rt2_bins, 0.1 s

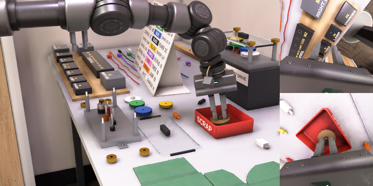R 741 -343 842, 17 -4 -98, -90 39 -17, 15. L 434 192 953, 0 0 -100, -94 -33 0, 35. Base. Camera 251 -1207 1272, 27 90 -35, 95 -30 -3

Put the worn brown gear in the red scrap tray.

0 128 128 127 128 128 128 232 128 128 128 128 128 128 174 128 128 128
